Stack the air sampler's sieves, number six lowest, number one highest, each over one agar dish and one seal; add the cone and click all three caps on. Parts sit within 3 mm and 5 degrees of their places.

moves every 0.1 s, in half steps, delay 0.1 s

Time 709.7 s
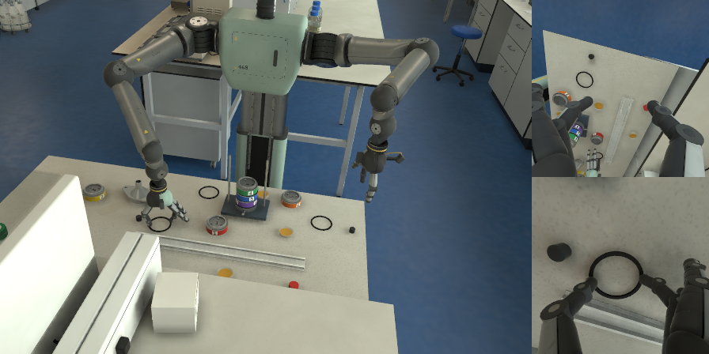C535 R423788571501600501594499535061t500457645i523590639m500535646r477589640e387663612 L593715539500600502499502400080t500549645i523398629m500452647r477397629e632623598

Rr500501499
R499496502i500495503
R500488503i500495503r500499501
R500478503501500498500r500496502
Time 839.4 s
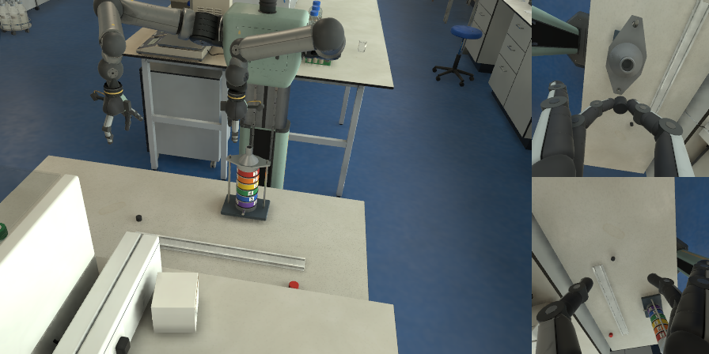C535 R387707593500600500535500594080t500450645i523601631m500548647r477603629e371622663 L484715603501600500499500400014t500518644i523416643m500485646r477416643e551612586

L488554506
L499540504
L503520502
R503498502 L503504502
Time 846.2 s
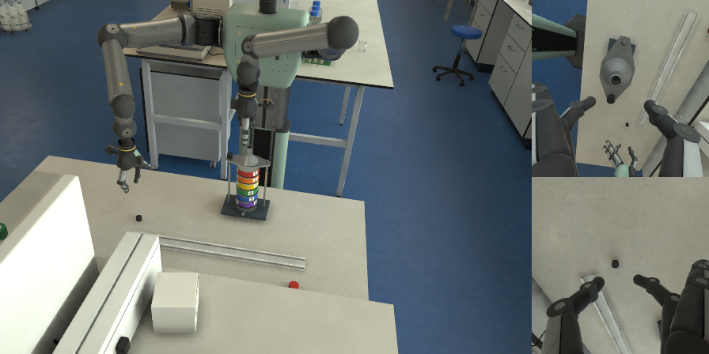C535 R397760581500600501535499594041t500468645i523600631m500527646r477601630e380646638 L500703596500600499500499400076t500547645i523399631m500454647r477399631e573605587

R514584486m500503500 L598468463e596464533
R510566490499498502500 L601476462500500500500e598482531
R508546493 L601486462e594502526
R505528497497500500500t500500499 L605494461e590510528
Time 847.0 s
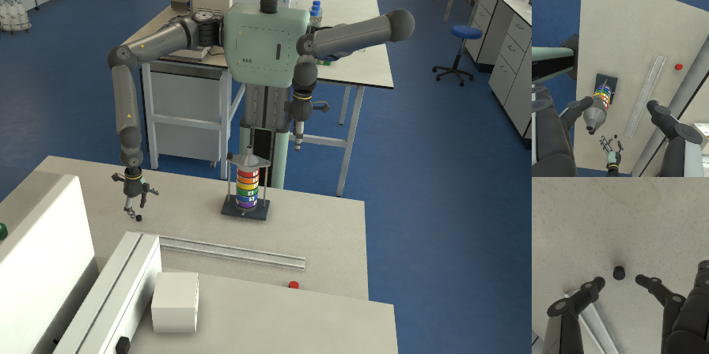C535 R400780577500600500534500594044t500468645i523602629m500530646r477603629e386657631 L544697577499600499500499400079t500549645i523399631m500452647r477399631e614605602

L605500461e561524535
L602504461e554526532
L601508462e546528529
L599512461e539526525
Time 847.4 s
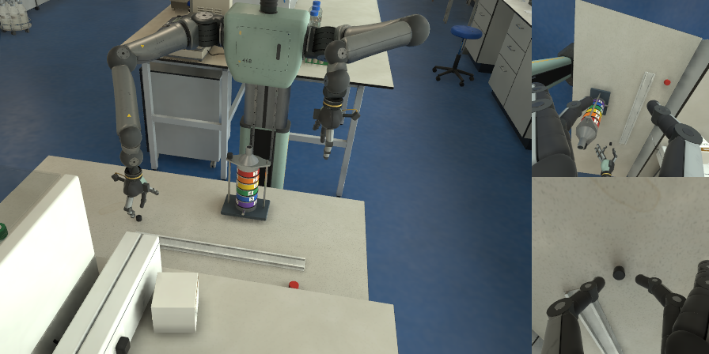C535 R400780577500600500534500594044t500468644i523602629m500530646r477603629e386657632 L567697568499600500500500400079t500549645i523399631m500452647r477399631e628611611

L601518460e533524523
L594524465e525522517
L587528467e520520513
L568528475
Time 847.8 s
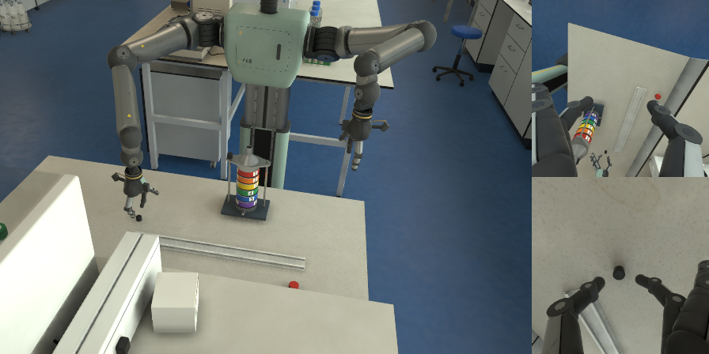C535 R400780577500600500534500594044t500468644i523602629m500530646r477603629e386657631 L588702559499600500500500400079t500549645i523399631m500452647r477399631e635616616

L546526483
L523518493
L506506499
hold
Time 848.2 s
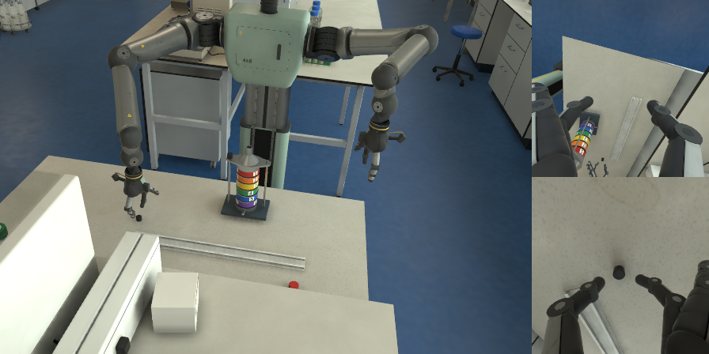C535 R400780577500600500534500594044t500468644i523602629m500530646r477603629e386657631 L597707555500600500500500400079t500549645i523399631m500452647r477399631e636619616

hold
L499498502
hold
hold
L498498503
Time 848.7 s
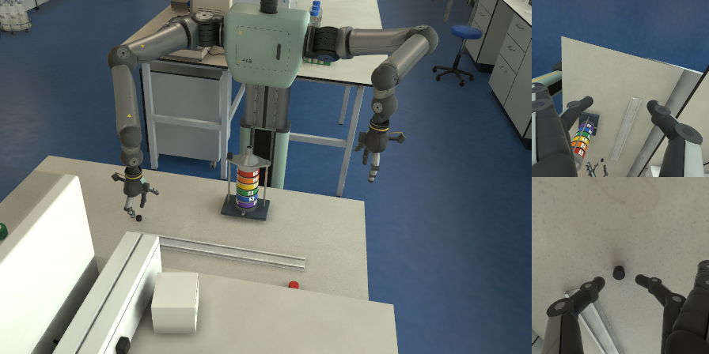C535 R400780577500600500534500594044t500468644i523602629m500530646r477603629e386657631 L597707555500600499500499400079t500549645i523399631m500452647r477399631e636619616

hold
R500498503 L498498503
hold
hold
R502522497
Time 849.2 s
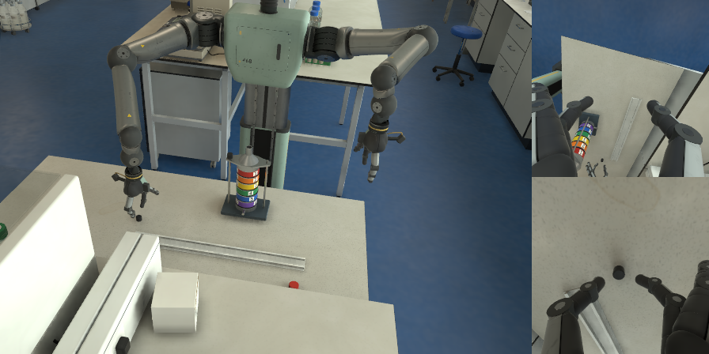C535 R400780577500600500534500594044t500468644i523602629m500530646r477603629e386657632 L596707555500600499500499400079t500549645i523399631m500452647r477399631e636619616

R503542492t500501500m500499500
R504536495t500504500m500495500
R501518498t500508500m500492500
R500508503t500511500m500490500
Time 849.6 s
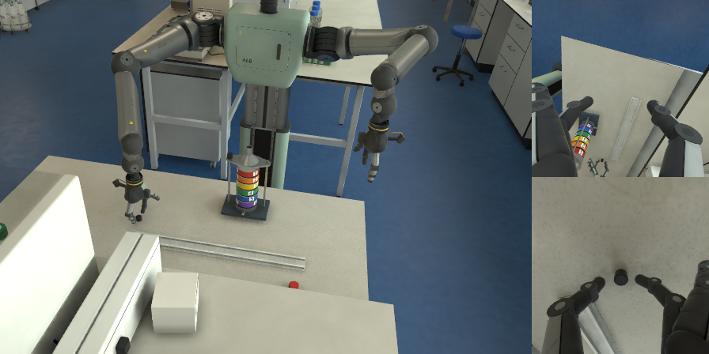C535 R401787576500600500534500594040t500470645i523602629m500527646r477603629e390662629 L596707555500600499500499400079t500549645i523399631m500452647r477399631e636619616

Rt500511500m500489500
Rt500511500m500489500
Rt500503500m500499500
Rt500505498i500498502m500492497r500498502
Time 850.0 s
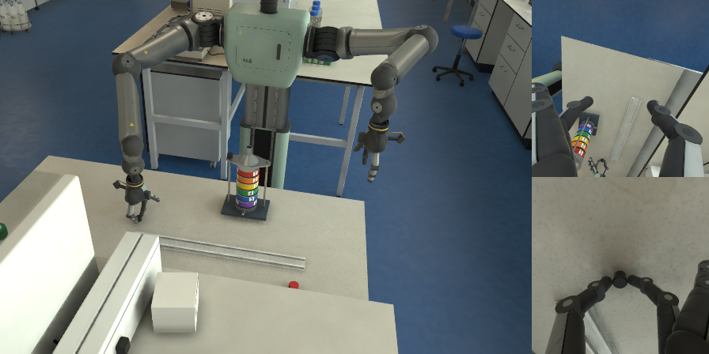C535 R401787576500600500534500594019t500481645i523602629m500517647r477603629e390662629 L596707555500600499500499400079t500549645i523399631m500452647r477399631e636619616

Rt500511495i500494505m500481491r500494505
Rt500517492m500472486
Ri500494505m500474487r500494505
Rt500517493i500494505m500474488r500494505
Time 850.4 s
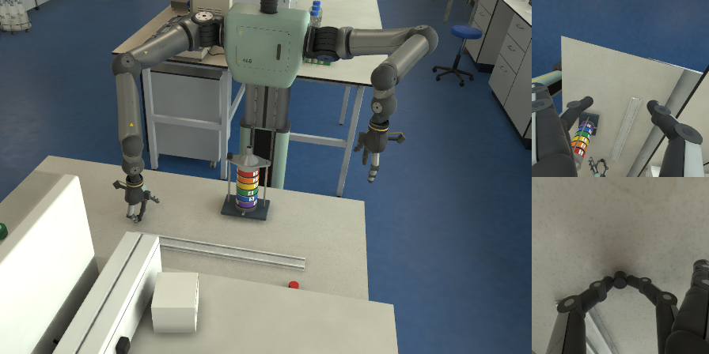C535 R401787576500600500534500594015t500482644i523597633m500515645r477598633e390662629 L596707555500600499500499400079t500549645i523399631m500452647r477399631e636619616

Ri500493505r500494505
Ri500493505r500493505
R498498503i500494504
Ri500494504
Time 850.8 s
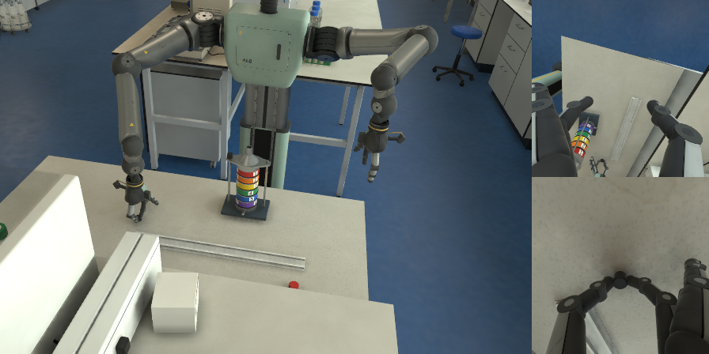C535 R401787576500600500534500594015t500482644i523590639m500515646r477591639e390662629 L596707555500600499500499400079t500549645i523399631m500452647r477399631e636619616

Rr500497502
hold
hold
R502476501502500501500
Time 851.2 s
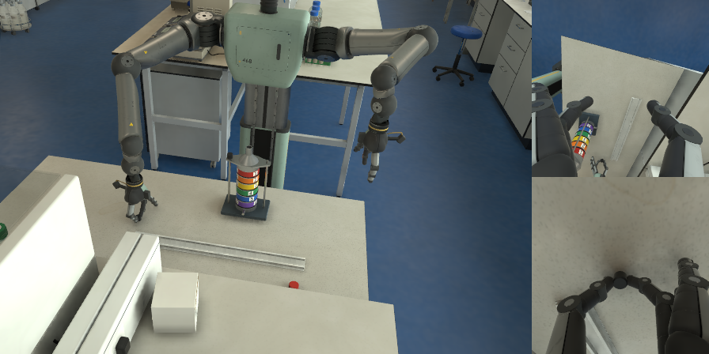C535 R401787576500600500534500594015t500482644i523585642m500515646r477587641e389662629 L596707555500600499500499400079t500549645i523399631m500452647r477399631e636619616

R502448501
R502424501
R505410504
R516404505
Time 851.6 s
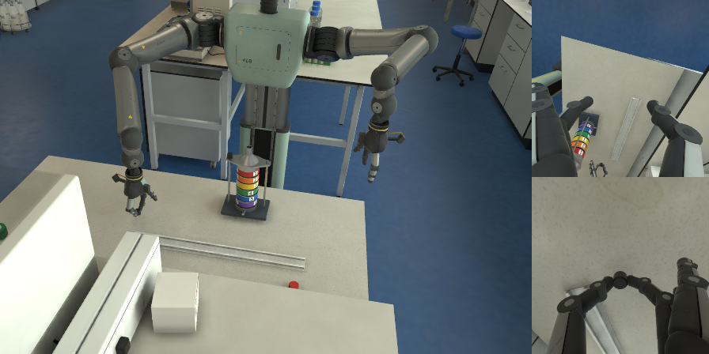C535 R401775576499600500534500594015t500482644i523585642m500515646r477587641e385653632 L596707555500600499500499400079t500549645i523399631m500452647r477399631e636619616

R531402506e487448510
R548408510e495450503
R564418512e502458497
R577428515e509466489
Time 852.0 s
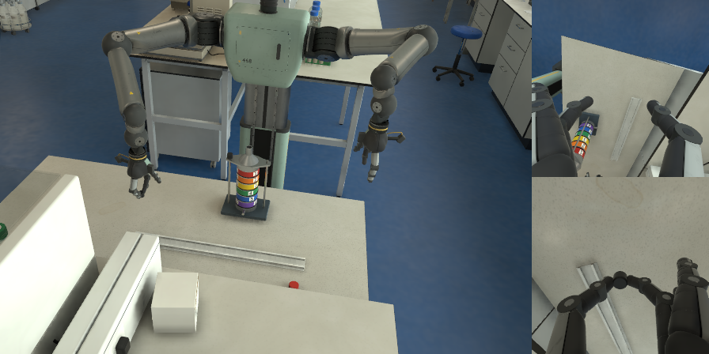C535 R409754578499600500534500594015t500482644i523585642m500515646r477587642e382642635 L596707555500600499500499400079t500549645i523399631m500452647r477399631e636619616

R584434516
R589440517
R589446517
R590444515
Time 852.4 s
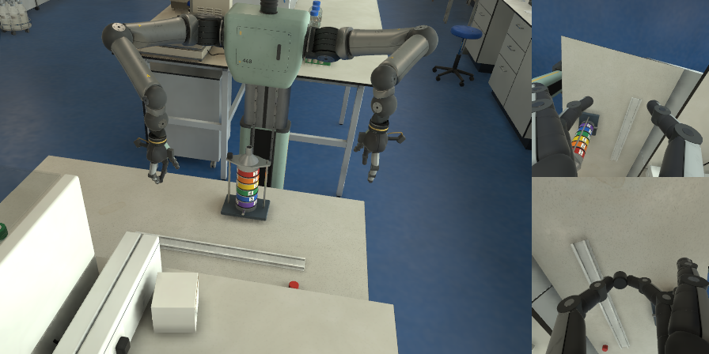C535 R428741581499600500534500594015t500482644i523585642m500515646r477587642e386637631 L596707555500600499500499400079t500549645i523399631m500452647r477399631e636619616

R590444518e536466464
R590444518500500497500e544450463
R592444516e550452463
R589444517e557450463
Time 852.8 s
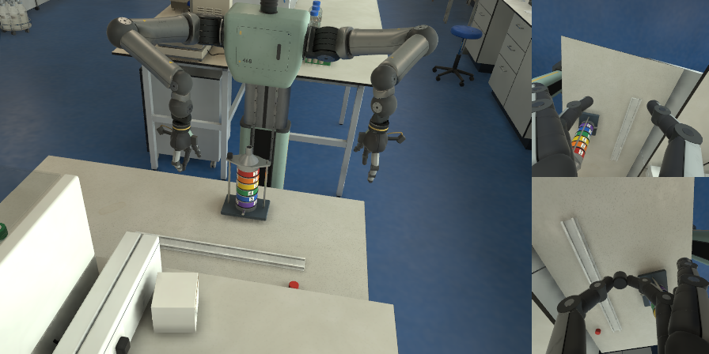C535 R448728584500600500534500594015t500482644i523585642m500515646r477587642e394627623 L596707555500600499500499400079t500549645i523399631m500452647r477399631e636618616

R588444518e559446467
R588442518e562452470
R589444517e568450472
R589450517e573446476
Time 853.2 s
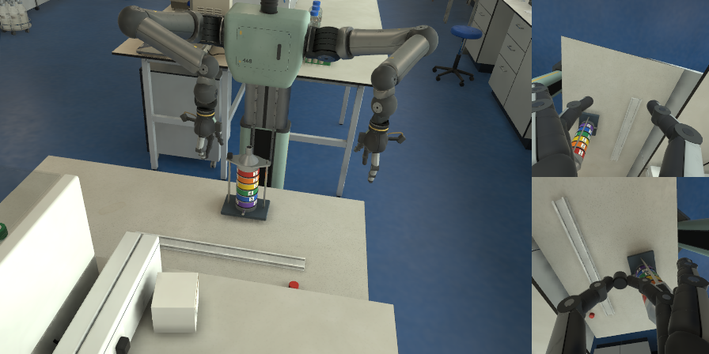C535 R467716588499600500534500594015t500482644i523585642m500515646r477587642e408615617 L597707555500600499500499400079t500549645i523399631m500452647r477399631e636619616

R593452517e574458477
R596460520e577474474
R596470520
R599480520
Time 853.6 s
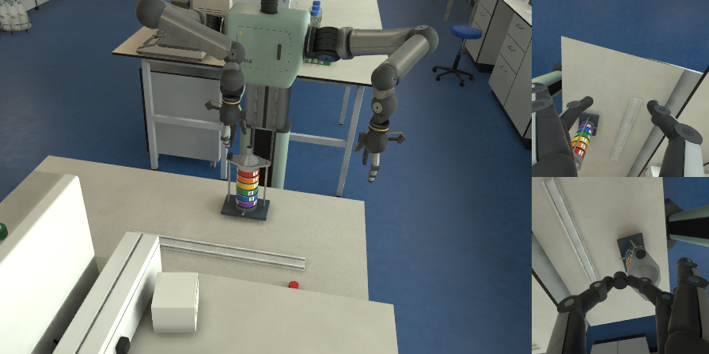C535 R488707591499600500534500594015t500482644i523585642m500515646r477587642e425608611 L597707555500600499500499400079t500549645i523399631m500452647r477399631e636618616

R599494520
R596514520
R585534518
R563552514498500499500e569532480
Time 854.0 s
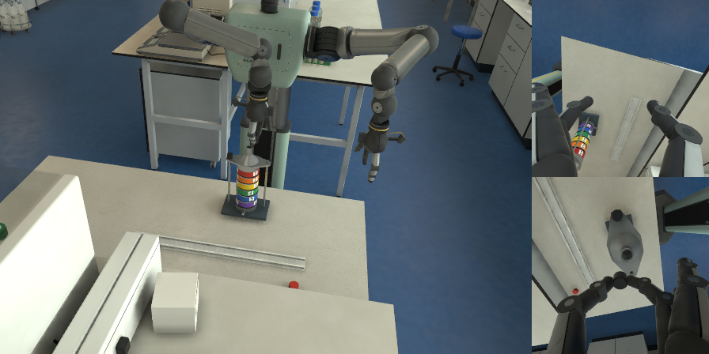C535 R510708595499600501534499594015t500482644i523585642m500515646r477587642e444611606 L597707555500600499500499400079t500549645i523399631m500452647r477399631e635618616

R537562508e548536484
R513556506
R502542504
R498520503
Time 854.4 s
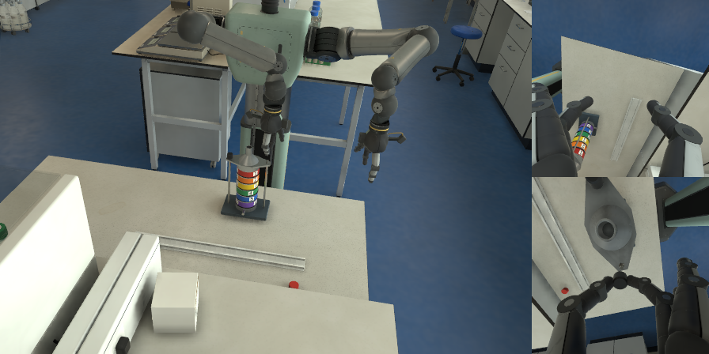C535 R518720597499600501534500594015t500482644i523585642m500515646r477587642e451618603 L597707555500600499500499400079t500549645i523399631m500452647r477399631e635618616

hold
hold
hold
Rt500520491m500470484
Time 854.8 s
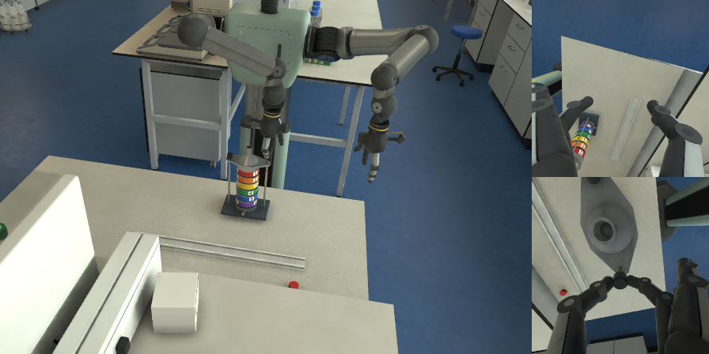C535 R518722597499600500534500594015t500482644i523585642m500515646r477587642e451618603 L597707555500600499500499400079t500549645i523399631m500452647r477399631e636618616

R498500506t500524489m500464479
R498502509t500525488m500463478
R499504507
R499506504
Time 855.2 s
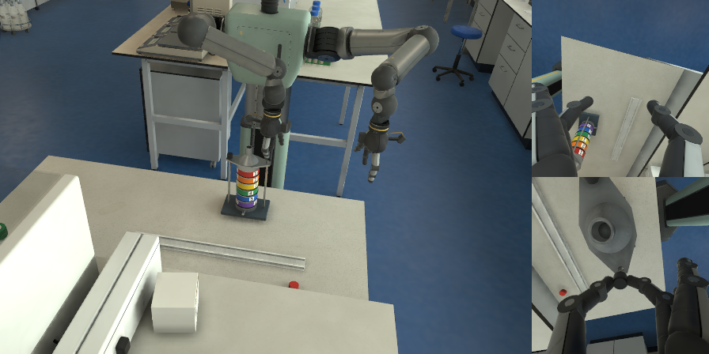C535 R518722597500600500534500594014t500483644i523585642m500515645r477587642e451619603 L596707555500600499500499400079t500549645i523399631m500452647r477399631e635618616

R498508503
R498510503
R498510503
R498510503
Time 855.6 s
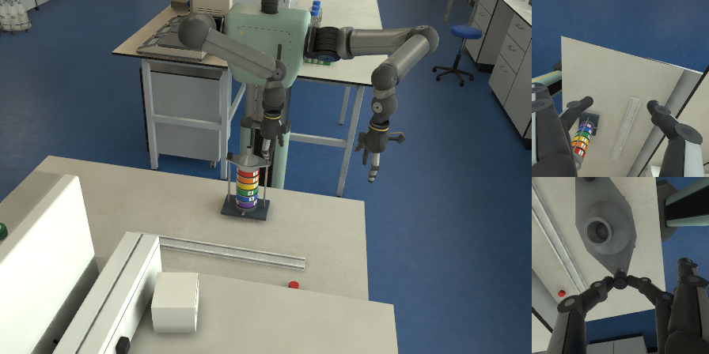C535 R518725598499600500534500594014t500483644i523585642m500515645r477587642e452621602 L597707555500600499500499400079t500549645i523399631m500452647r477399631e635618616

R498510503
R499510502
R499510502
R498512503
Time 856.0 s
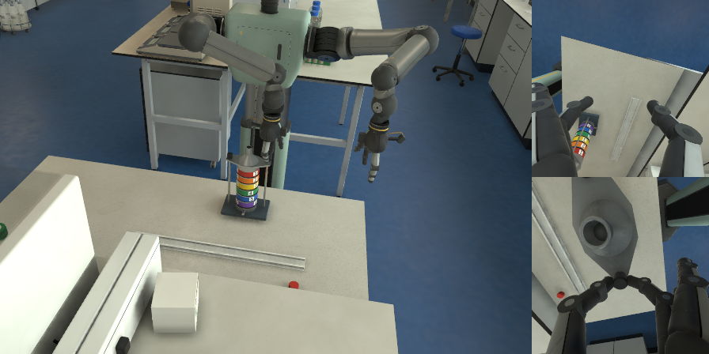C535 R518727597500600500534500594014t500483644i523585642m500515645r477587642e452622602 L597707555500600499500499400079t500549645i523399631m500452647r477399631e635618616

R499510504
R499510504
R499510504
R498512503
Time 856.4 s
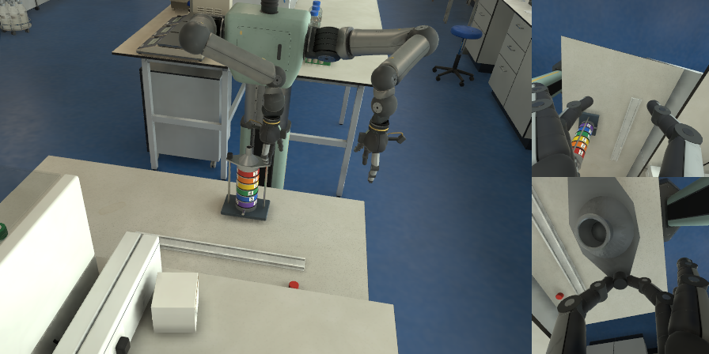C535 R518729597500600500534500594014t500483644i523585642m500515645r477587642e452623602 L597707555500600499500499400079t500549645i523399631m500452647r477399631e636618616

R498516503
R500496503
R499496504
hold
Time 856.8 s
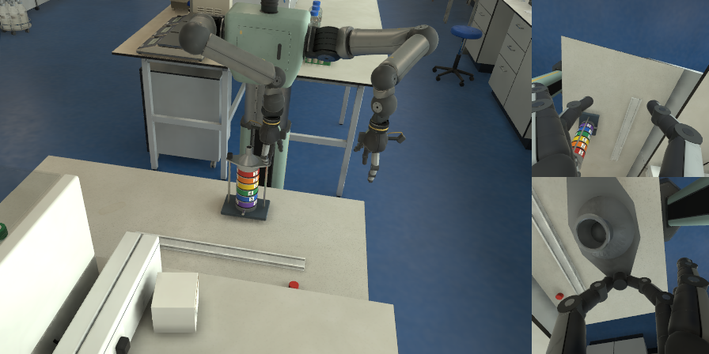C535 R518729597499600500534500594014t500483644i523585642m500515645r477587642e452624601 L597707555500600499500499400079t500549645i523399631m500452647r477399631e635619616

hold
hold
hold
R499496504
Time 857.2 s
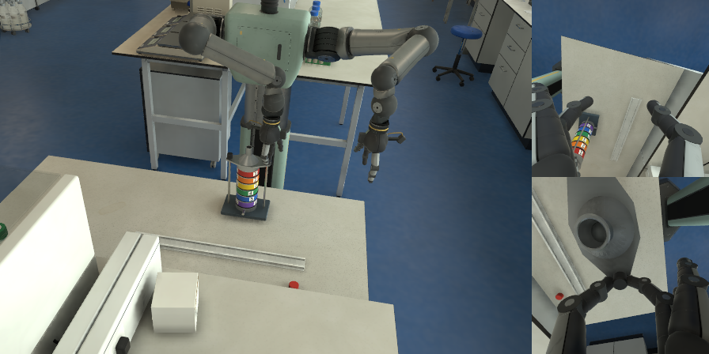C535 R518729597500600500534500594014t500483644i523585642m500514645r477587642e452624601 L597707555500600499500499400079t500549645i523399631m500452647r477399631e636619616

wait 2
Rt500519492m500471485
Rt500507498m500489496
Rt500499500m500500501
Rm500501500
Rt500500499
Rt500500499m500501499
Rt500499499m500503499
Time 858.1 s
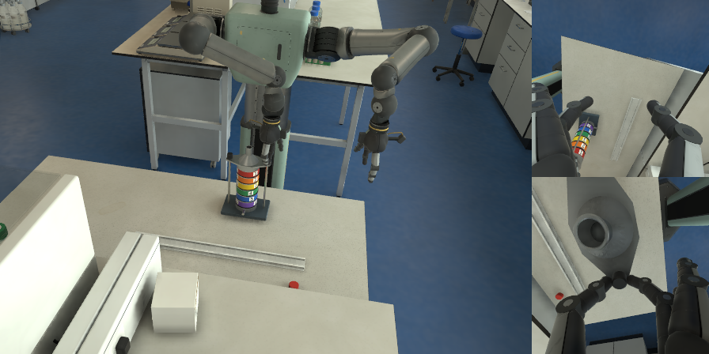C535 R518729597500600500534500594019t500479644i523585642m500516646r477587642e452623602 L597707555500600499500499400079t500549645i523399631m500452647r477399631e636618616

Rt500494500i500506496m500509500r500505496
Rt500491501i500510493r500508494
Rt500493501i500513491m500506501r500512491
Rt500497501i500510492m500503501r500511492
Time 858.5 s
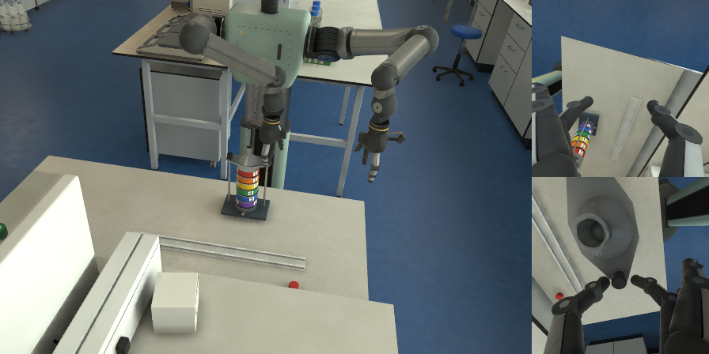C535 R518729598500600500534500594034t500473645i523594637m500524646r477594636e452623602 L597707555500600499500499400079t500549645i523399631m500452647r477399631e636618616

Ri500508493r500508493
hold
Ri500504497r500502498
Rr500504496
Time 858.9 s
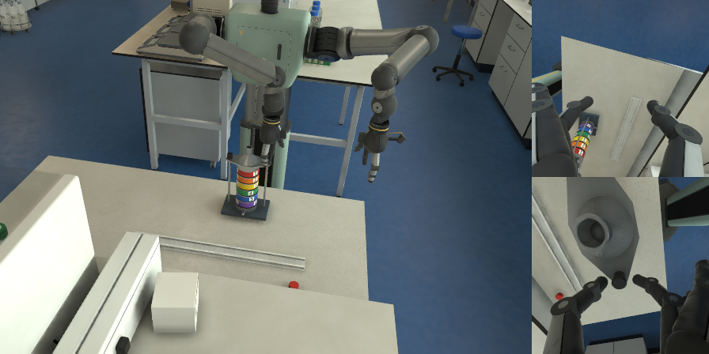C535 R518729597500600500534500594036t500472645i523602630m500526647r477599633e452623602 L597707555500600499500499400079t500549645i523399631m500452647r477399631e635618616

Rr500504496
R498496503t500499500m500502500
R495476503t500495500m500505500r500504496
R490450503498500499500t500492500m500509500r500504496
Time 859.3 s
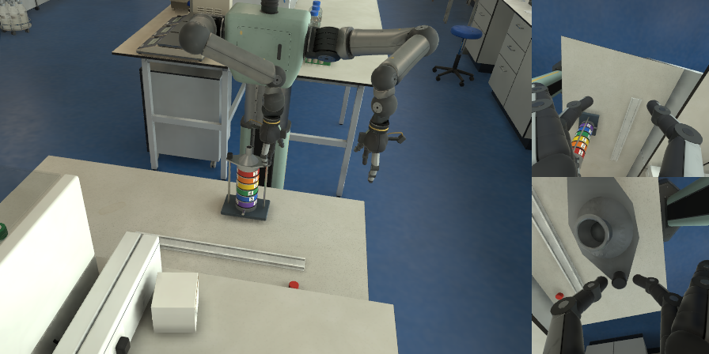C535 R518727598500600500534500594038t500471645i523602629m500527647r477598633e452622602 L597707555500600499500499400079t500549645i523399631m500452647r477399631e635618616

R478430503t500489500m500511500
R462420503t500488500m500511500
R442420500t500487500m500512500r500504496
R424428499t500488500m500511500
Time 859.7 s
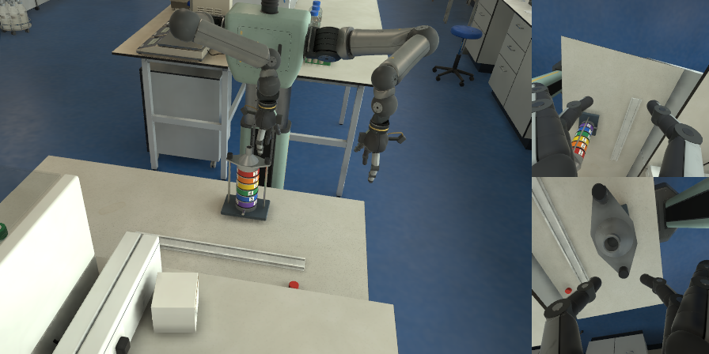C535 R508708597500600499534501594067t500457645i523602629m500542647r477598633e441612606 L597707555500600499500499400079t500549645i523399631m500452647r477399631e635618616

R410442501e416460536
R406454500r500504496e418454545
R399462499e421454552
R398470501e421470552
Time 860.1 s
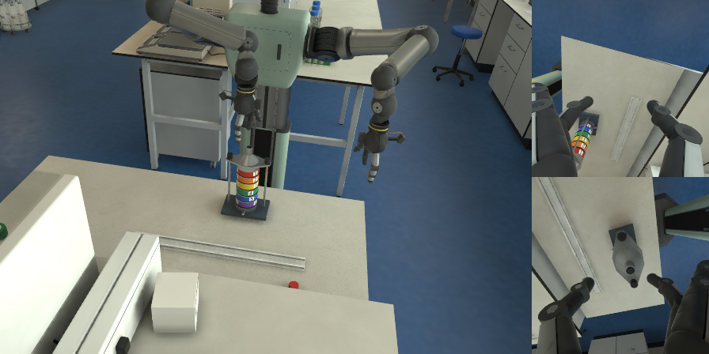C535 R489700596500600499534501594078t500451645i523602629m500547647r477598633e421602616 L596707555500600499500499400079t500549645i523399631m500452647r477399631e636618616

R398478501e419490551
R394486498r500504496e419500551
R393492500e424506552
R393496500e429512554
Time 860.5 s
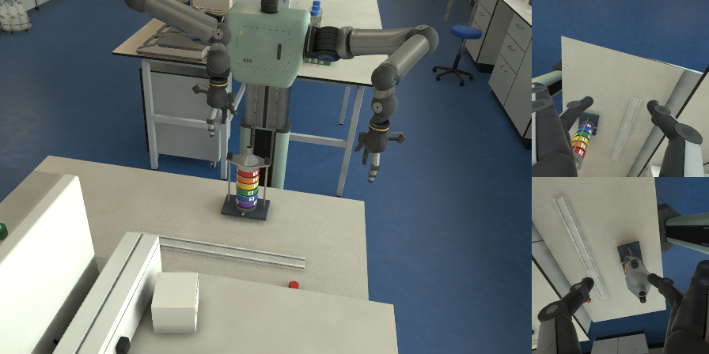C535 R467696596500600499534500594079t500451645i523602629m500547647r477598633e403601628 L596707555500600499500499400079t500549645i523399631m500452647r477399631e636618616

R392500501e433516556
R393498500r500504496e438518556
R393498500e447518555
R393500500e452518554
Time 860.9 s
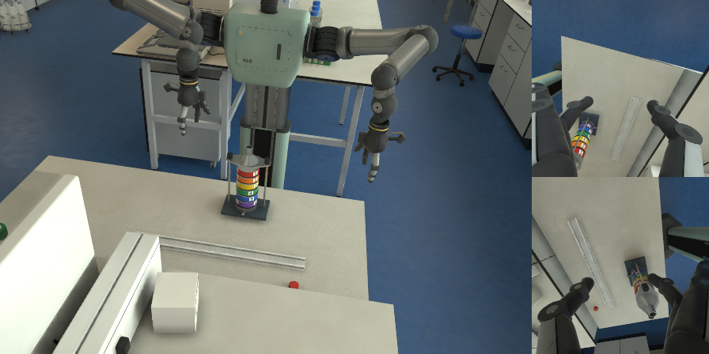C535 R443696595501600500534500594079t500451645i523602629m500547647r477597634e388605642 L596707555500600499500499400079t500549645i523399631m500452647r477399631e636619616

R393502500
R393506500r500504496
R396508499502502501500
R393512500
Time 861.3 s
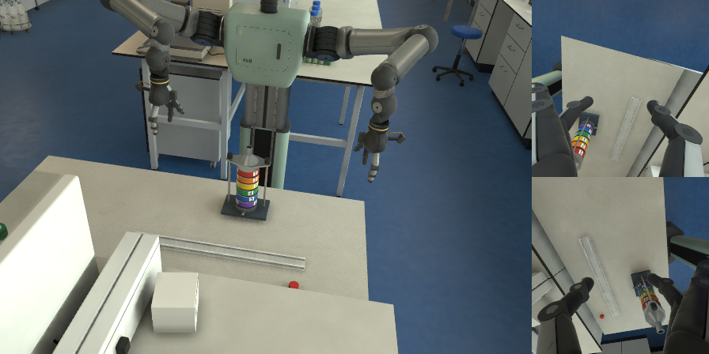C535 R420698594501600500534500594079t500451645i523602629m500547647r477597634e378611654 L596707555500600499500499400079t500549645i523399631m500452647r477399631e636618616

R396516499500500503500e478520534
R398520501r500504497e482520529
R406522500e485520522
R418526501e489520514
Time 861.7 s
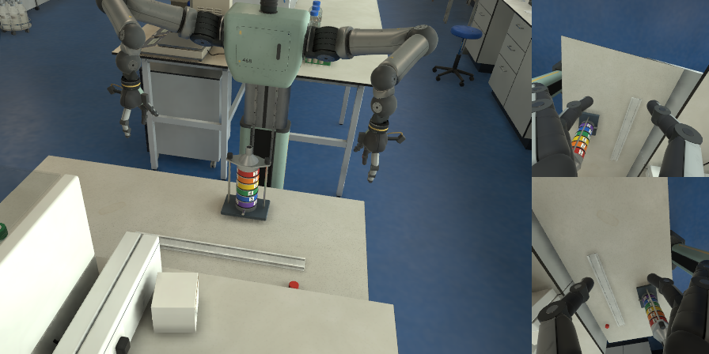C535 R397702594501600500534500594079t500451645i523602629m500547647r477598633e373616662 L596707555500600499500499400079t500549645i523399631m500452647r477399631e636619616

R442524500r500504496e493516505
R462522500e496514499
R482512501r500504497e500504497
Rr500502498
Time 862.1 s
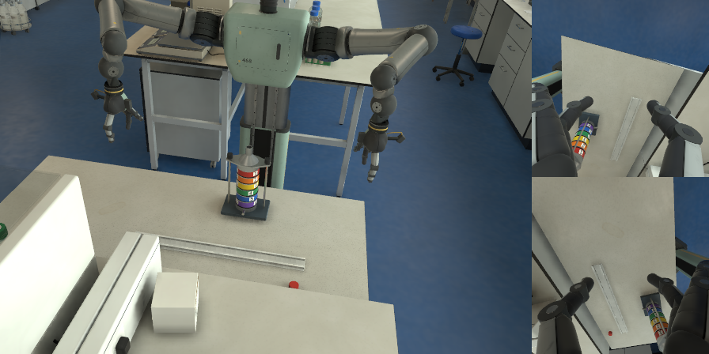C535 R387707593501600500534500594079t500451645i523602629m500547647r477599632e372619663 L596707555500600499500499400079t500549645i523399631m500452647r477399631e636619616

Rr500504497
R503498502
Rr500501499
hold
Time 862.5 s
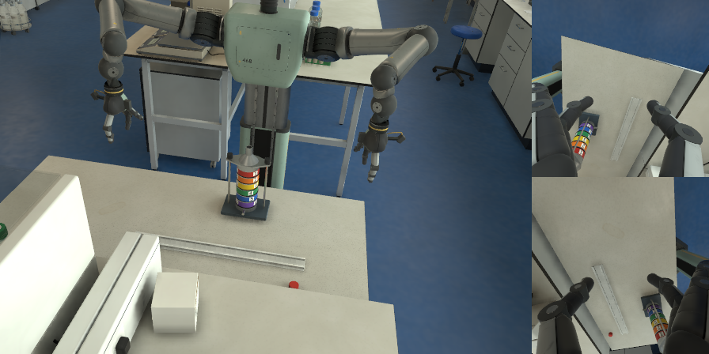C535 R388707593500600500534500594079t500451645i523602629m500547647r477602630e372619663 L596707555500600499500499400079t500549645i523399631m500452647r477399631e636619616

Rr500501499
R502498501
hold
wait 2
R500500503 B503501500
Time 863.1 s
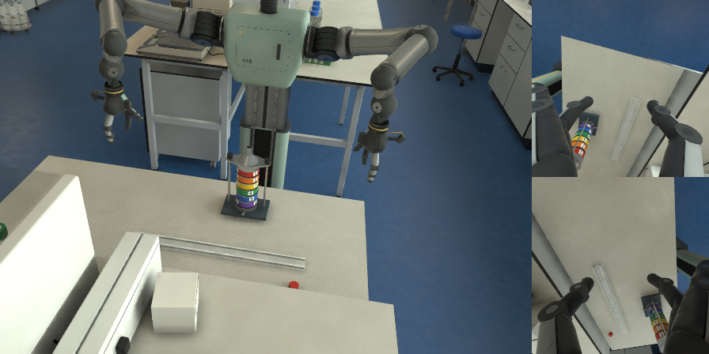C535 R388707593500600500534500594079t500451645i523602629m500547647r477601631e372619663 L596707555500600499500499400079t500549645i523399631m500452647r477399631e636619616

B512504500
B525508500
B535511500
B542513500
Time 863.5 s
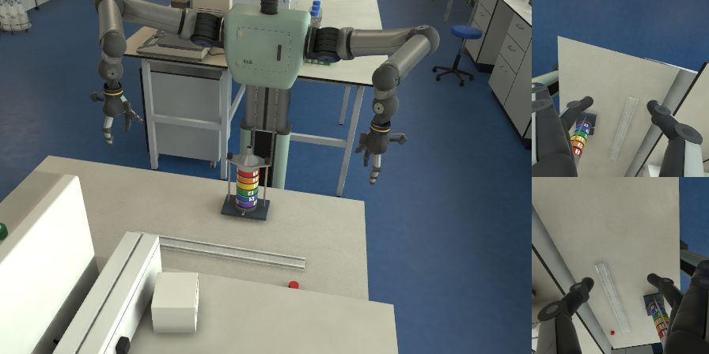C535 R389707584500600499534501594079t500451645i523602629m500547647r477601631e374619653 L597706547500600499500499400079t500549645i523399631m500452647r477399631e636618605

B542513500
B539512501
B530510501
B518506500
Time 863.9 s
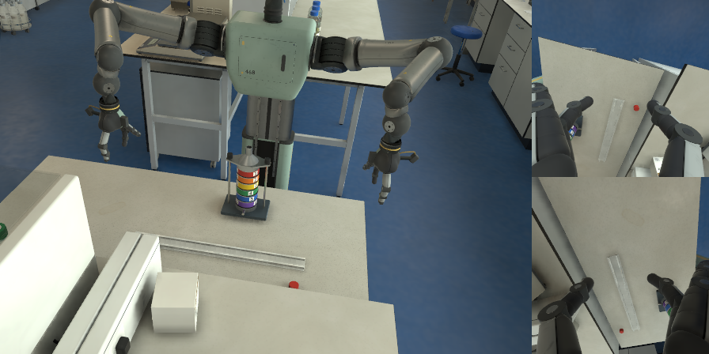C535 R392708564500600501534500594079t500451645i523602629m500547647r477601631e376619636 L600708526500600500500500400079t500549645i523399631m500452647r477399631e640619589

hold
hold
hold
hold
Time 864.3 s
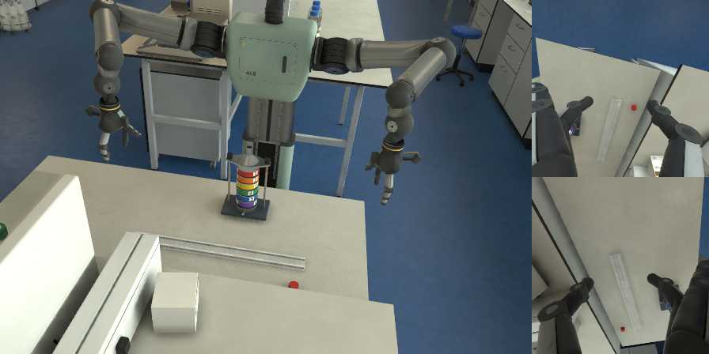C535 R392707565500600499534501594079t500451645i523602629m500547647r477601631e376619635 L600706528500600499500499400079t500549645i523399631m500452647r477399631e640619588

hold
hold
hold
hold
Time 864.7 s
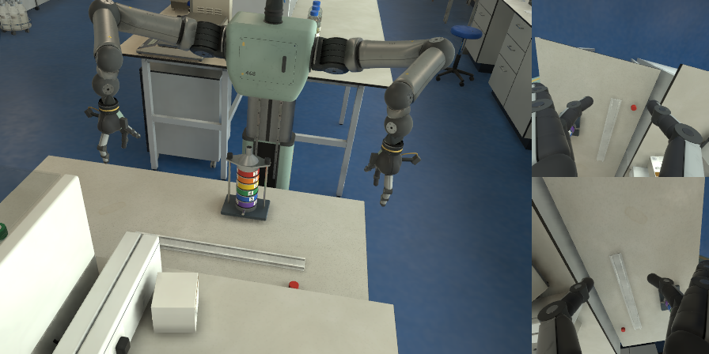C535 R392707563500600500534500594079t500451645i523602629m500547647r477601631e376619634 L600707526500600500500500400079t500549645i523399631m500452647r477399631e639619587

hold
hold
L485516496500494500500t500497500i500498498m500502500r500498498
L470536486502486501500t500494500m500505500
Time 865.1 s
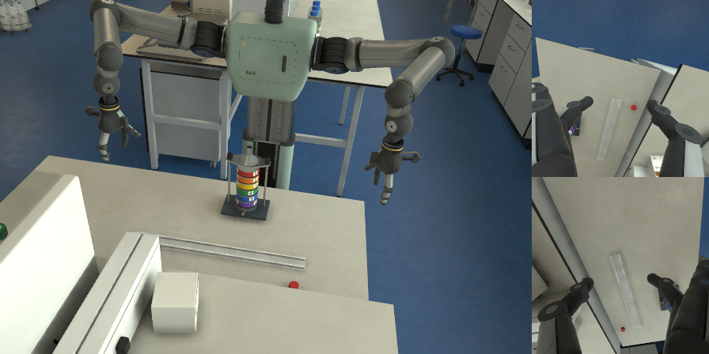C535 R392707564500600500534500594079t500451645i523602629m500547647r477601631e376619634 L599708526500600499502499400079t500549645i523400631m500452647r477399631e639619586

L456552481503478500500t500490500m500509500
L448560479501470498500t500490500m500511500r500498498
L444564481498466499500m500505500
L444564481497466500500t500497500m500505500e460536451
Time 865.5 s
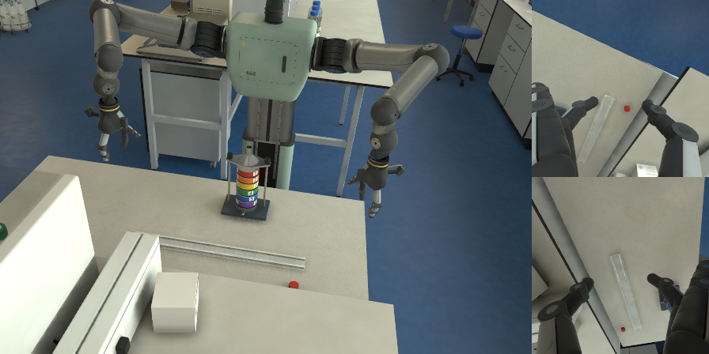C535 R392707564500600500534500594079t500451645i523602629m500547647r477601631e376619634 L588722521501600501523500403059t500539645i523400632m500462647r477400631e630622575

L448562482499466502500t500498499m500505499r500498498e459542452
L448564479499464502500t500491498i500500499m500516497r500500499
L448562479500464500500t500499500i500497497m500501500r500497498
L449558480498466499500i500497498r500497498
